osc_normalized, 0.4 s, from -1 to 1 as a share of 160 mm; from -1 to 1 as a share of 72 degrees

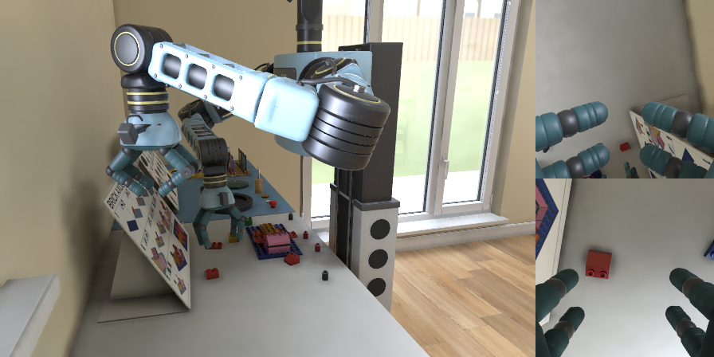R 290 17 94, -4 13 -99, -95 -32 0, 74, tips 18 -45 131, 19 44 131, -19 45 131, -19 -45 131. L 422 340 318, 0 1 -100, 94 -34 0, 22, tips 19 19 109, 19 -19 109, -19 -19 109, -19 19 109. Base. Camera 392 961 511, -23 -94 -27, -97 24 -1

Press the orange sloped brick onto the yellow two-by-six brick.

[0.033, -0.355, 0.229, -0.039, -0.006, -0.187, -0.07, 0.000, 0.023, 0.000, 0.000, -0.021, 0.000, 0.000, -0.019, 0.000, 0.000, 0.027, 0.000, 0.002, 0.000, -0.001, 0.000, 0.000, 0.000, 0.60, 0.000, 0.000, 0.000, 0.000, 0.000, 0.000, 0.000, 0.000, 0.000, 0.000, 0.000, 0.000, 0.000, 0.000, 0.000]
